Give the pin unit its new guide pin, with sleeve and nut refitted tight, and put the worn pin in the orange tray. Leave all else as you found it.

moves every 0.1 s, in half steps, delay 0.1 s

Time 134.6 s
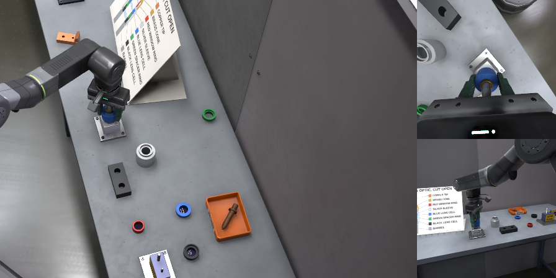C557 R476879506500600500408500539047e411791447

R500496497500598500500
R500496497500598500500
R500496497500598500500
R500496497500598500500
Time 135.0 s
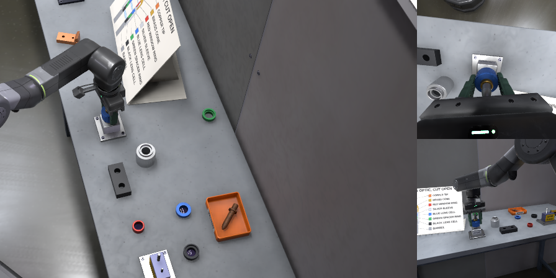C557 R476879506500600500458500591047e411791447

R500496497500598500500
R500496497500598500500
R500496497500600500500
R500496497500600500500
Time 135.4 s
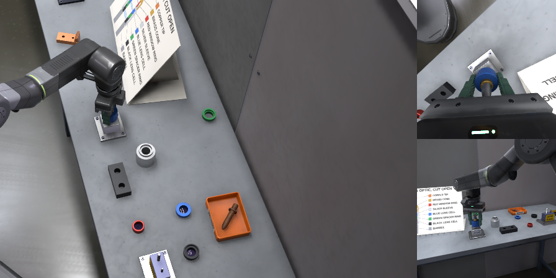C557 R476879506500600500531500595047e411792447

R499498496500598500500
R499498496500598500500
R499498496500598500500
R499498496500598500500
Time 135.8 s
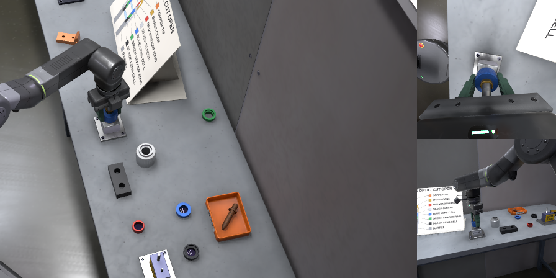C557 R476879506500600500588500548047e411791447

R499498496500596500500
R497498497500586500500
R496498496500570500500
R497498494500552500500
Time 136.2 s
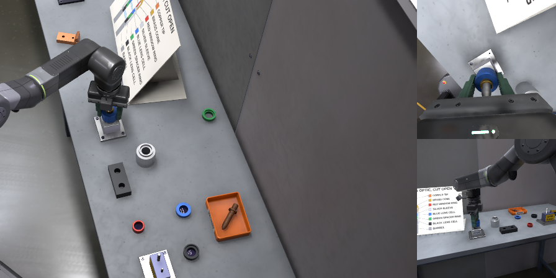C557 R476879507500600500599500483047e411791447

R497498494500536500500
R497498494500520500500
hold
hold
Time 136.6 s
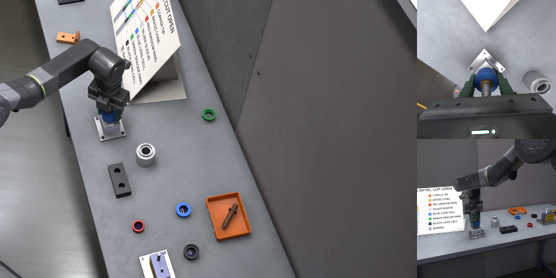C557 R476879507500600500592500460047e411791447

R497498494500500500517
R496496496
hold
hold
R497496497500498500500
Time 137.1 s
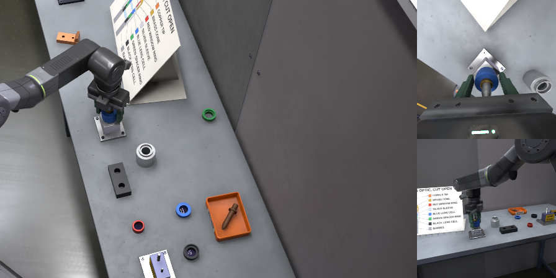C557 R476879506500600500592500460064e410791446

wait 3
R500498497
hold
R500498497500496500500
R499498499500480500500
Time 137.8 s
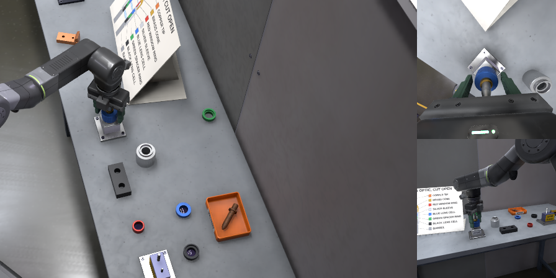C557 R476878506500600500592500461064e410791446

R499498499500458500500
R497498500500430500500
R499498499500410500500
R497498497500404500500
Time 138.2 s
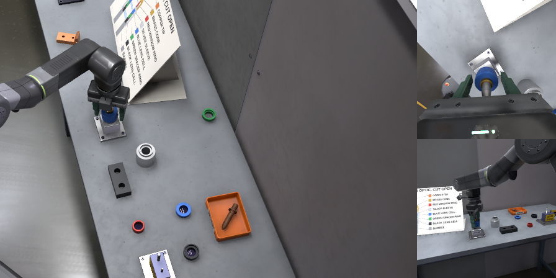C557 R476878506500600500600500491064e411791447

R499498496500402500500
R499498496500400500500
R499498499500402500500
R499498499500402500500
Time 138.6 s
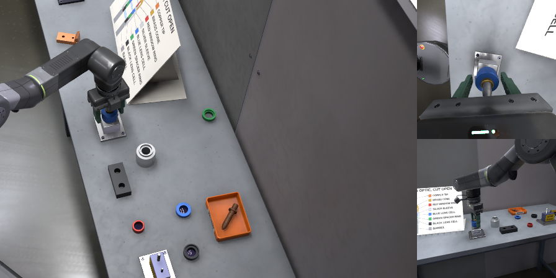C557 R476879506500600500579500561064e411791447

R499498499500400500500
R497498497500400500500
R497496497501402501500
R499496499501402501500
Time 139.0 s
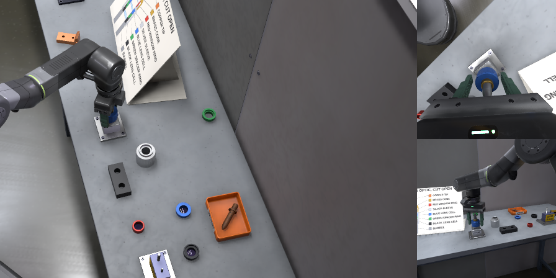C557 R476879506500600500516500599064e410791447

R500498500500402500500
R499500499500402500500
R499498499500400500500
R499498496500400500500
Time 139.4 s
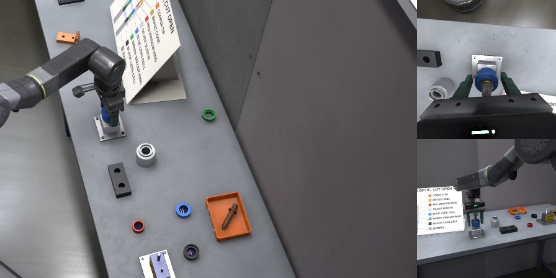C557 R476879506500600500444500583064e411791447

R499498496500406500500
R499498499501424499500
R499498499501444499500
R499498499500470500500
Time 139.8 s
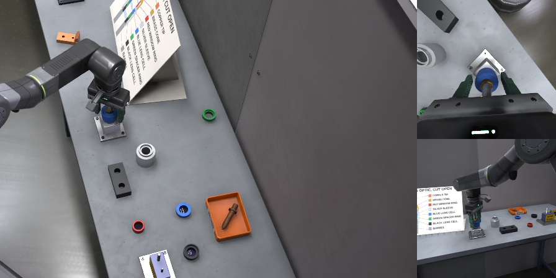C557 R476878506500600500404500529064e411791447

R499498499500490500500
R499498499
hold
R499496499500500500460
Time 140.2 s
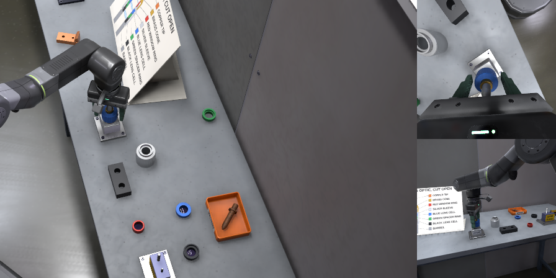C557 R476879506500600500401500516064e411791447

R499498499500500500460
R500498497500500500460
R499498496500500500460
R497498497500500500490
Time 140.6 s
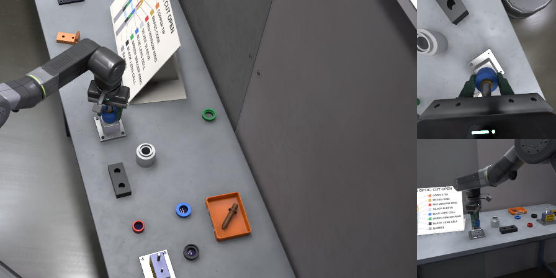C557 R476878506500600500401500515046e411791447

R497498497500500500490
R497498497500500500490
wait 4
R497498497500516500500
R497498497500534500500
R500500497500550500500
R500500497500564500500
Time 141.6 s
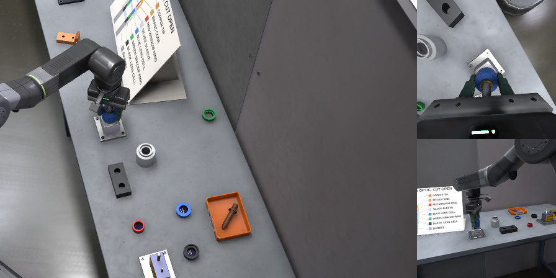C557 R476878506500600500405500532046e411791447

R500500497500574500500
R500500497500580500500
R500500497500582500500
R500500497500582500500
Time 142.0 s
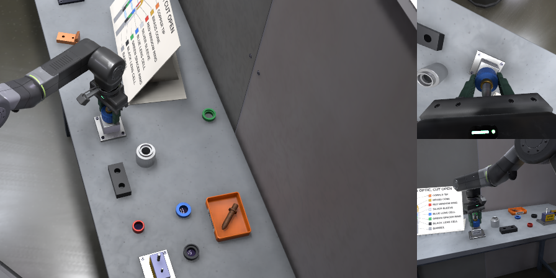C557 R476878506500600500431500573046e411791447

R500500497500580500500
R500500497500574500500
R500500497500568500500
R500500497500562500500
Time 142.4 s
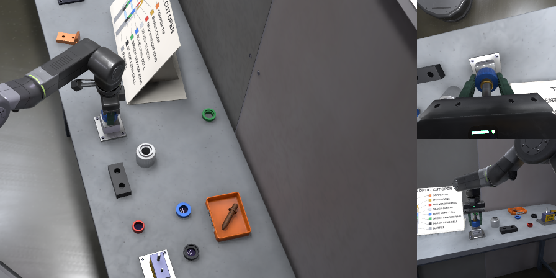C557 R476879506500600500491500600046e411792447

R500500497500554500500
R500498497500548500500
R500500497500542500500
R500498497500538500500
